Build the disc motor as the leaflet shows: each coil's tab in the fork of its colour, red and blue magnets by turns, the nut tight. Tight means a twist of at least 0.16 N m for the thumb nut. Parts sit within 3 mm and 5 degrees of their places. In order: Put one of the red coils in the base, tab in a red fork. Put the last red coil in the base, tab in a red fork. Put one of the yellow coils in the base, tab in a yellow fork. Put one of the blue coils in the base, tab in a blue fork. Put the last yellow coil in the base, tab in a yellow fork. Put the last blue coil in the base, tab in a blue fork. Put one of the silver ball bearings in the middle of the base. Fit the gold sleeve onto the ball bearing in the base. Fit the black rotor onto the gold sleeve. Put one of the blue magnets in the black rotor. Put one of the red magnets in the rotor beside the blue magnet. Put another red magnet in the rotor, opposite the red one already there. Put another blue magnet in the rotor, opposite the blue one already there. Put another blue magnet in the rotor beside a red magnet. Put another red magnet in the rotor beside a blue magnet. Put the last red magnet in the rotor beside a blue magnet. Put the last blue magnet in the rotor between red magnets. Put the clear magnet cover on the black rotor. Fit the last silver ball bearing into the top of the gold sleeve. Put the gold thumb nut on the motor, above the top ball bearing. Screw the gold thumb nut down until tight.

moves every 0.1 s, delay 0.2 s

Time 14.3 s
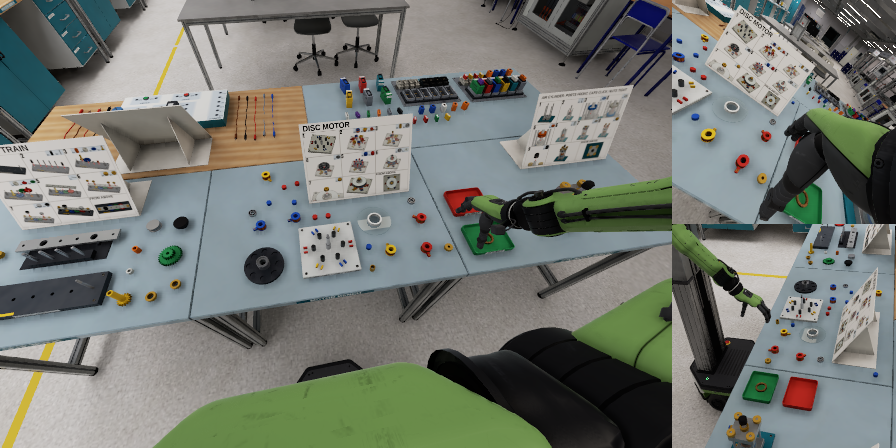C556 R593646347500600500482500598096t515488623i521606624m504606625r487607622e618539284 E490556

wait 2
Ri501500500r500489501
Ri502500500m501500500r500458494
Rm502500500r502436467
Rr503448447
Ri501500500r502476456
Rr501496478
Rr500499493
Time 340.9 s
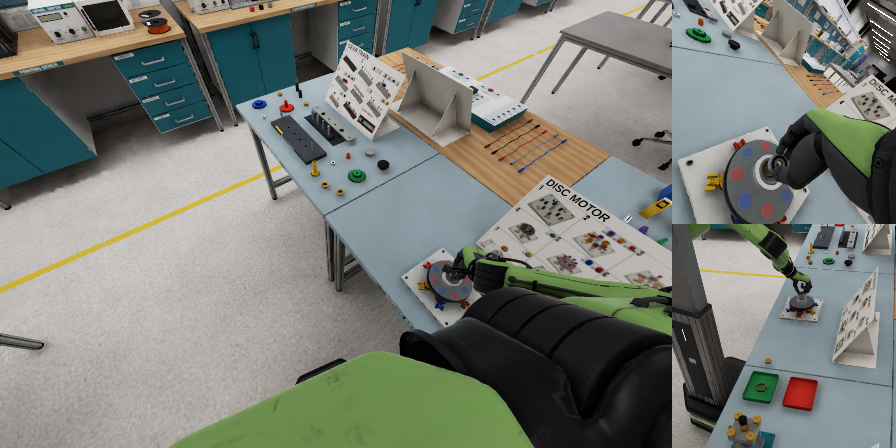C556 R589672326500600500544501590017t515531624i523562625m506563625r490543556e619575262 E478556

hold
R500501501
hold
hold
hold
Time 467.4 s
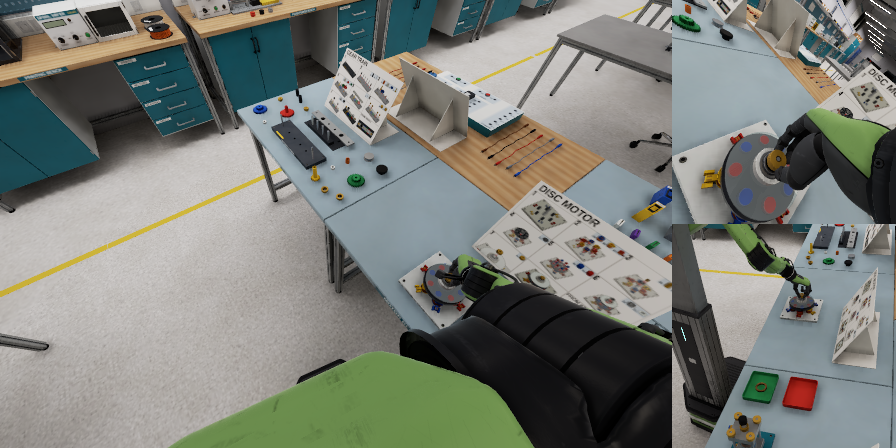C556 R590683325500600498549502587013t512531623i526563626m506555622r490543555e611592251 E478556

hold
hold
Rt516530486i487474488m500496497
hold
hold
hold
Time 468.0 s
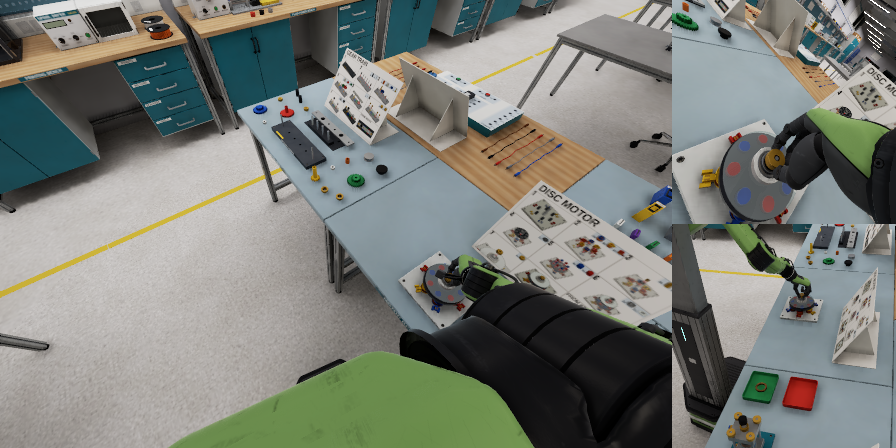C556 R590683325500600498549502587011t514531623i528563626m506551620r490543555e611592251 E478556

hold
Rt511520493i494482493m500499500
Rt503505499i498496499m500499500
Rt500499500i500501500m500501500
Rt501498500i501502500m500503500
Rt501497500i501503500m500504501
Rt502495500i500505499m501508501r500499501
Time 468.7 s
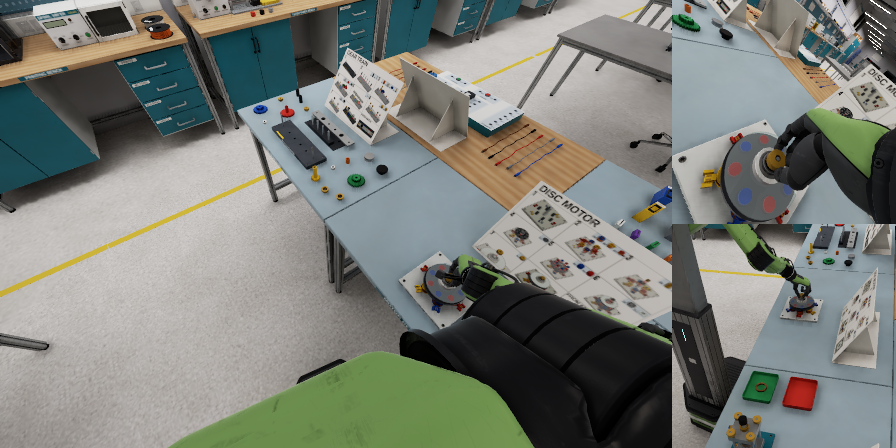C556 R590683325500600498549502587013t512530624i527565626m506551620r490543555e611592251 E478556

Rt502488501i498511499m501521505r500498505
Rt502491500i497508499m501525505r500498508
Rt501495501i497505500m501527506r500498508
Ri498500500m500511502
Rm500500501r500500503
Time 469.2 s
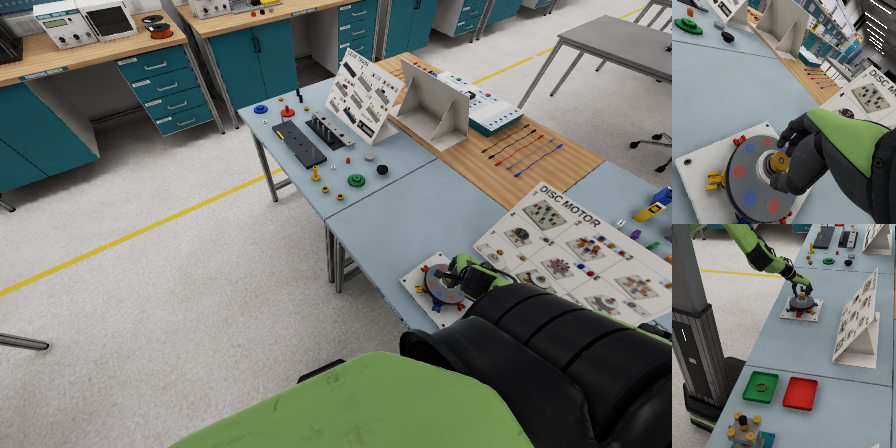C556 R589683325500600498548502587042t515519624i525575625m507576624r490541563e611593251 E478556

Ri499499500m500495500
R501500499m500495500r500500501
hold
hold
R499500500
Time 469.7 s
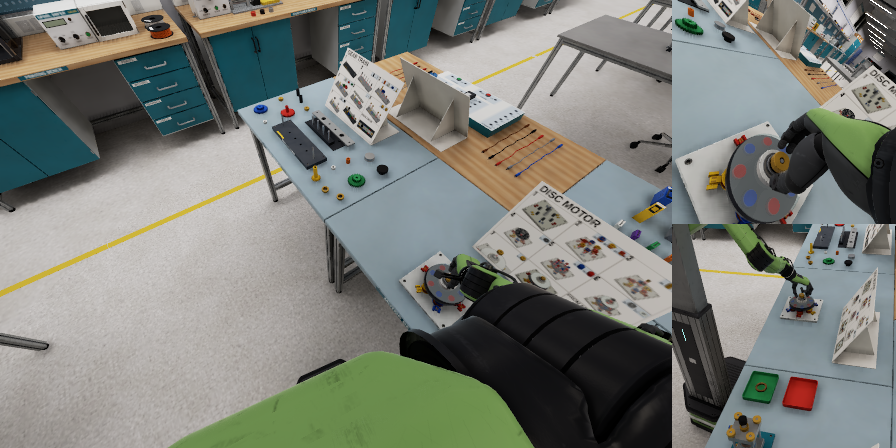C556 R589683325499600499548502588040t515519625i524574625m507575625r490540566e611593251 E478556

Rt500502500i500498500m500498500
Rt500506500i500495500m500495500
Ri500495500
Rt500506500i500495500m500495500
Rt500505500i500495500m500495500
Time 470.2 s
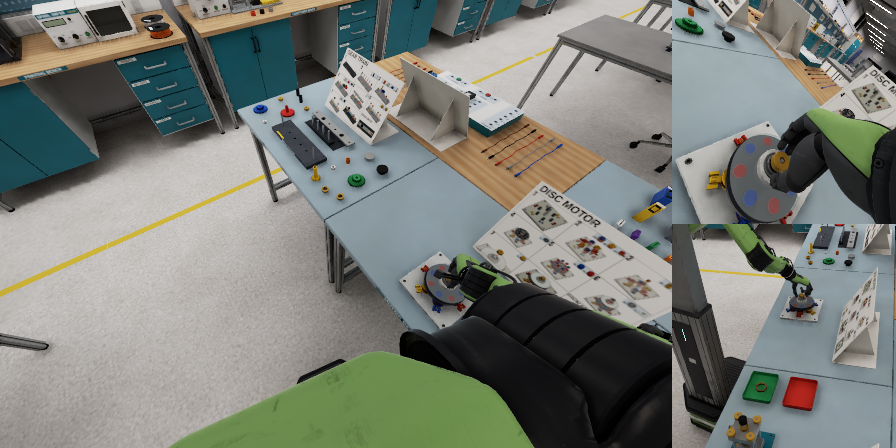C556 R589683325499600498548502588032t515523625i524570625m506570625r490540566e611593251 E478556

Rt500505500i500495500m500495500
Rt500503500i500495500m500495500
Rt500500499i500495500m500495500
Rt501509498i499496499m500496499
R500500500t502522493i498491497m499492496r500500498
Rt504533487i498486494m499487493r500500497
Rt504534486i498485494m499486493
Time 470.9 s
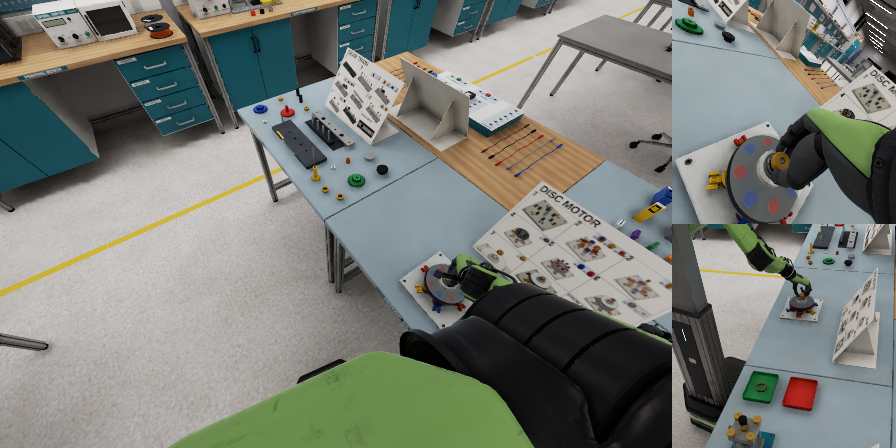C556 R589683325499600498548502588022t515527625i524564626m507564626r490540566e611593251 E478556

Ri498484495r500500497
Rt504532487i497484495r500500497
hold
Rr500500497
hold
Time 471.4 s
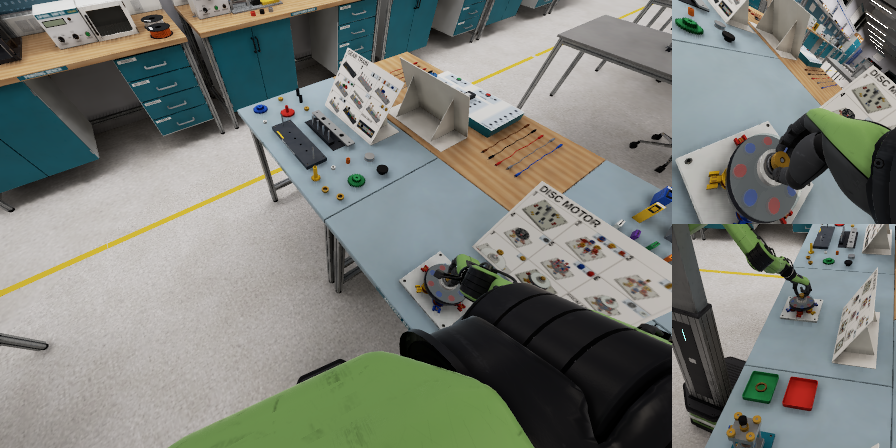C556 R589683325499600498548502588019t514529624i524564625m506563625r490540561e611593251 E478556

hold
Ri498484494r500501498
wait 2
Rr500501499
hold
R500499500500505500500
R500499500500511500500r500501499
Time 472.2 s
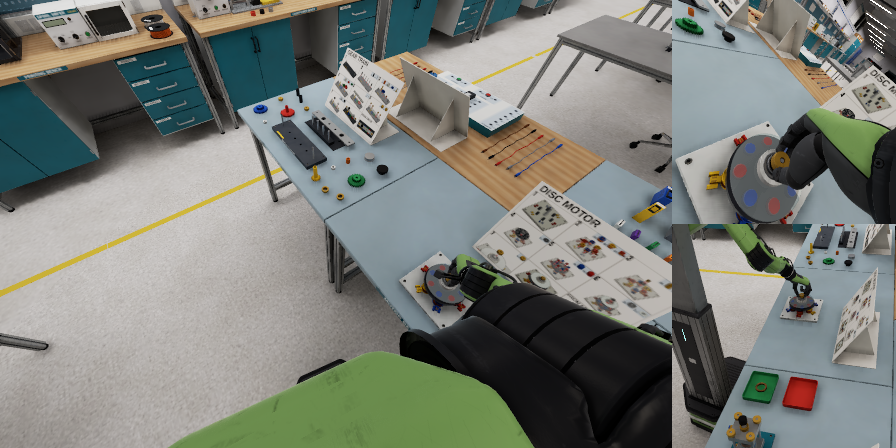C556 R589683325499600498548502588019t514529624i524564625m506563625r490542557e611593251 E478556

R499499501500514500500
R499499501500515500500
R500499501500516500500
R500499501500516500500t509532487
R500498501500516500500t511532487
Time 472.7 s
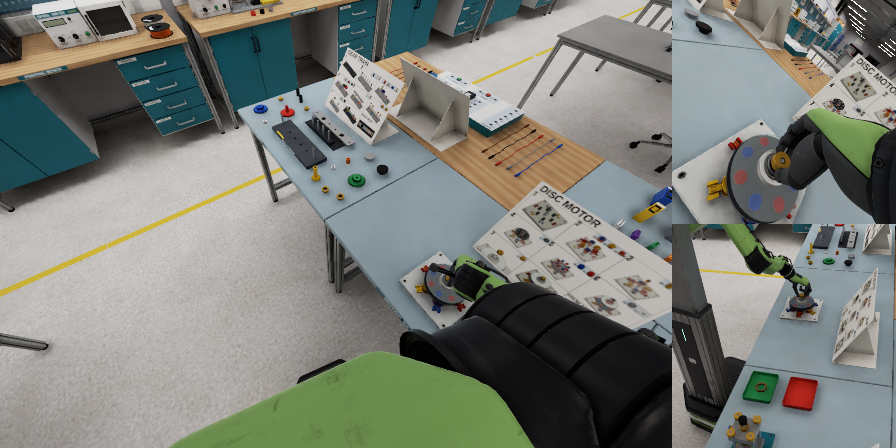C556 R589683326499600499566501575018t510529624i524563625m506563625r490543556e607599250 E478556

R500498501500516500500
R500499501500516499500t514533487
R500499501500516499500
R500499501500512500500
Rt516533486m499484493
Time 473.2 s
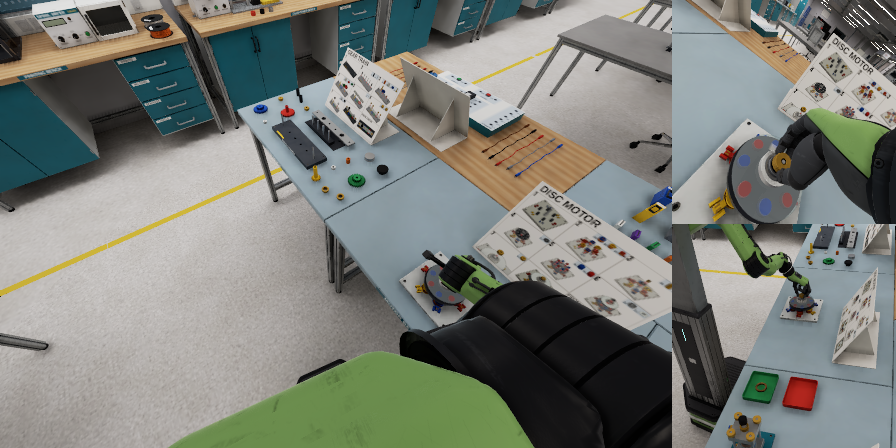C556 R589683326499600499584501554018t508529624i524561624m506564625r490543556e601606252 E478556

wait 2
Rt512522493i498492497m500489496
Rt503505499i500498499m500497499
Rt500499500i500501500m500501500
R500499500t500498500i500503500m500502500
Rt501497500i500504500m500504500
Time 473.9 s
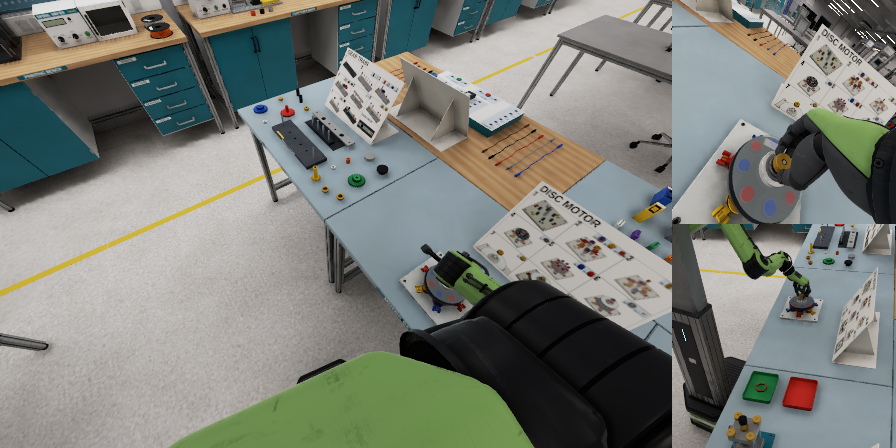C556 R589683326500600500588500548020t507528624i524561624m506565625r490543556e600607252 E478556

Rt502495500i500506500m500505500r500500501
R500500500500500500500t505487500i500513501m500512500r500498505
R500500500t506490500m500509500r500499505
Rt505494500i500509501r500499505
Rt503500500r500499505
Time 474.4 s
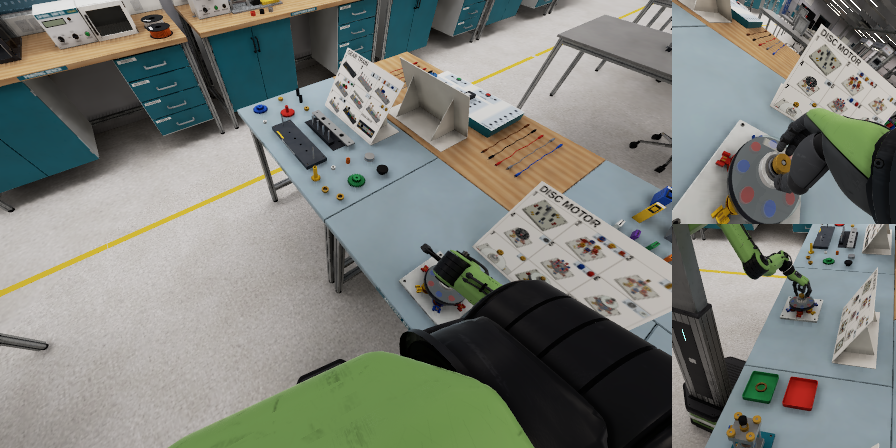C556 R589683327500600500588500547043t511516624i524574625m506576625r490541560e600607252 E478556

Rr500499505
hold
hold
Rt501500501
hold
Rt501500500
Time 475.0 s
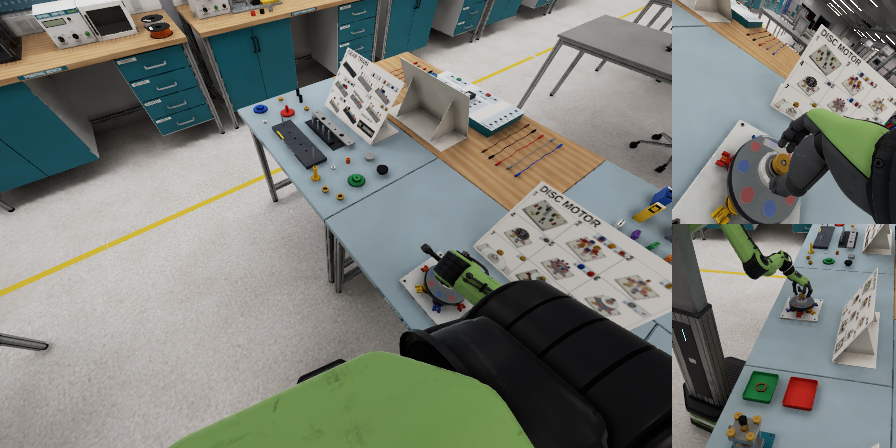C556 R589683326500600500588500547046t515516624i524577626m506577625r490541566e600607252 E478556

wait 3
R499500500
hold
hold
R500497500
R500493500501499499500
R500487500501498498500
R498482500501496498500
R490481501501492499500
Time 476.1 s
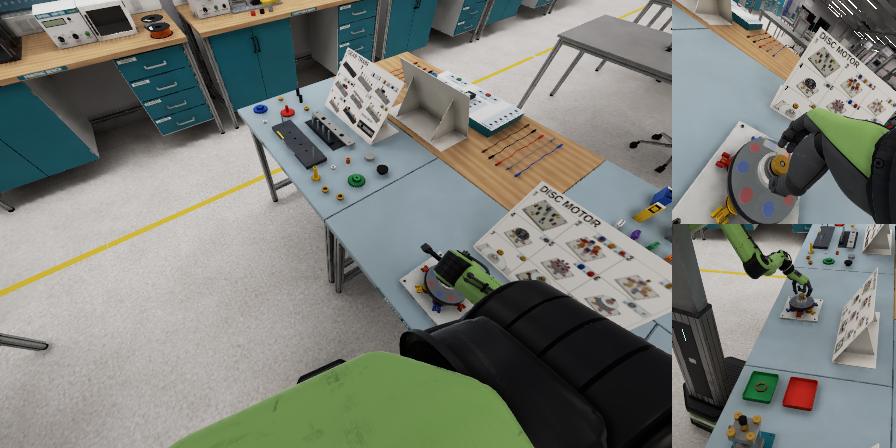C556 R589680327501600501587499549046t515516624i524577626m506577625r490541566e602606252 E478556

R483483502500487500500t500496500i499504500m500504500
R478486502499485501500t500487500i499513500m500513500
R477489502498484501500t500480500i500520500m500520500
R477491502498484501500t500479500i500521500m500525500
R477492502499484501500t500484499i500514499
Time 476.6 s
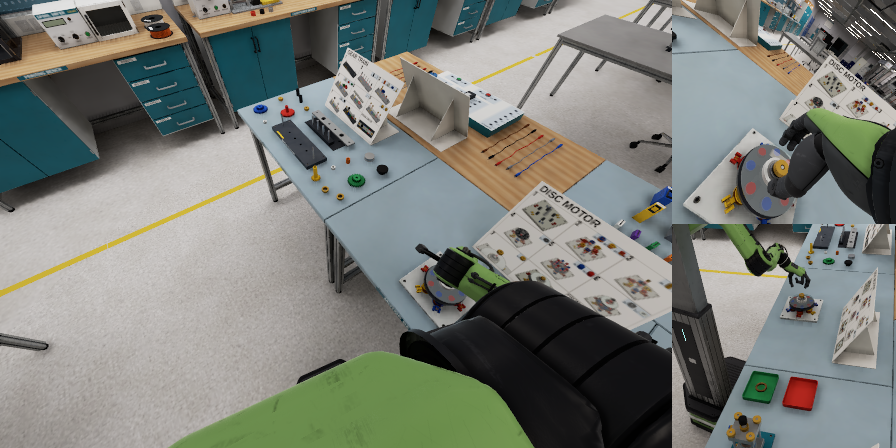C556 R580671327501600501574499567069t515505624i524589626m506589626r490541566e605602252 E478556

R477493503500484501500t500490498
R477492503500484501500i500504499
R478492503500484501500
R478492503501484500500
R479492502501484500500
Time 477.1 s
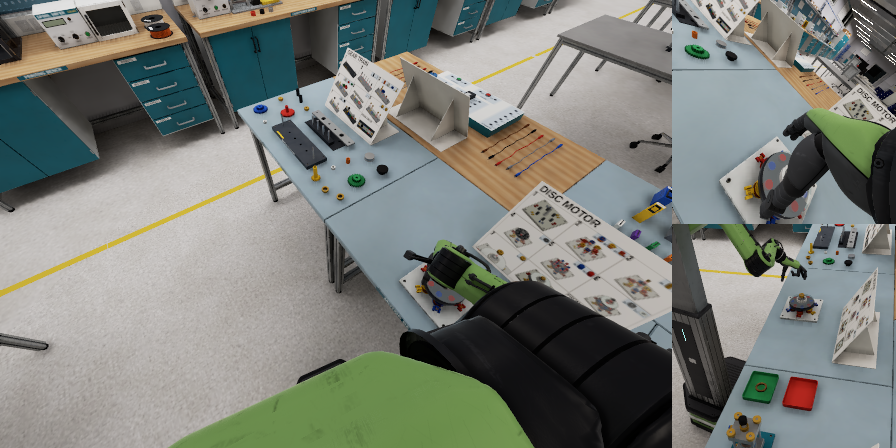C556 R568666329500600500551500586096t515488623i524605624m506607625r490541566e604602252 E478556

R479491501502484500500
R479491501502485500500
R480491502502485499500
R482491502503487499500
R486493501503489499500
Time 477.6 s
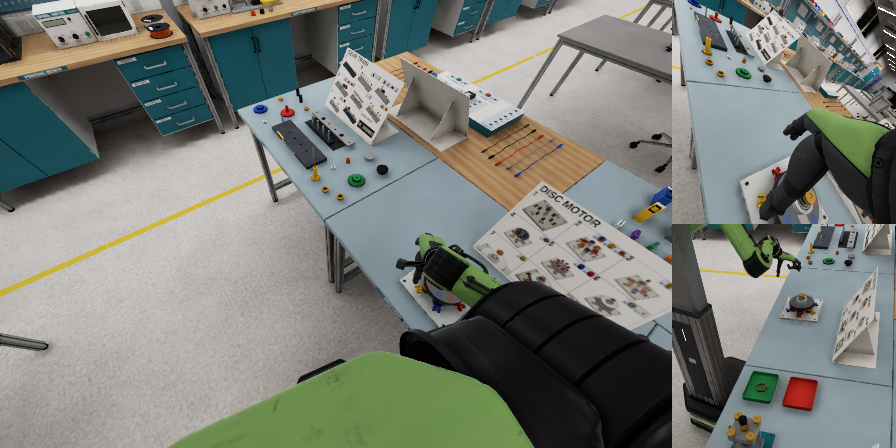C556 R557662330501600503523496597096t515488623i524606624m506607625r490541566e603604251 E478556

R489495501502492500500
R493497501501495500500
hold
hold
hold
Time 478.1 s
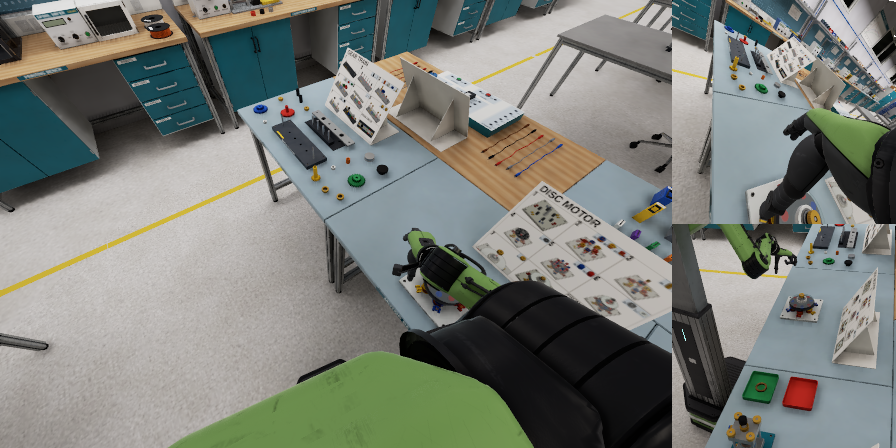C556 R552659331501600507510493599096t515488623i524606624m506607625r490541566e602605250 E478556

R500500500
hold
hold
hold
hold
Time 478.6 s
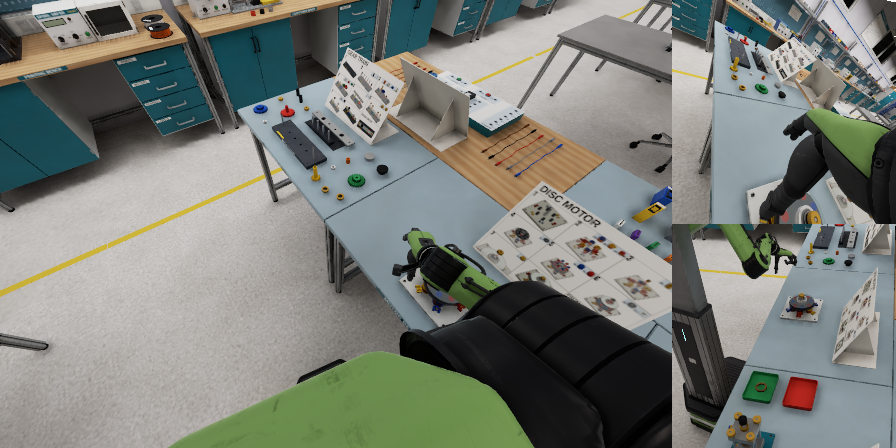C556 R552659331501600507510493599096t515488623i524606624m506607625r490541566e602605250 E478556

hold
hold
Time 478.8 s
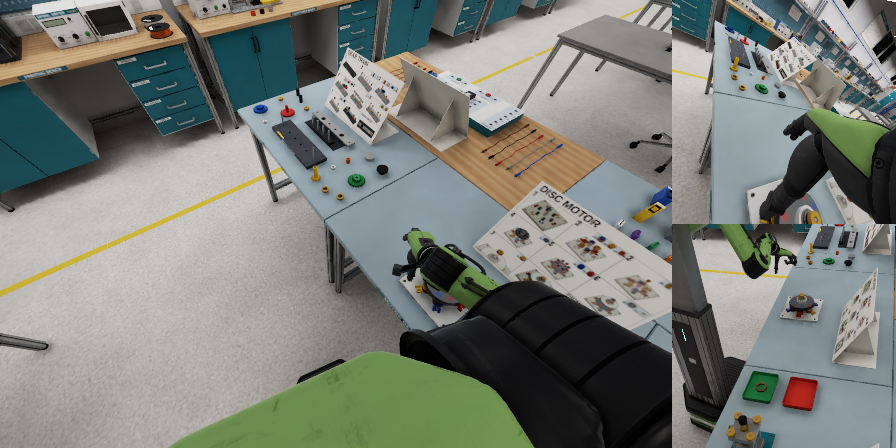C556 R552659331501600507510493599096t515488623i524606624m506607625r490541566e602605250 E478556

hold
hold
hold
hold
hold
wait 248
done
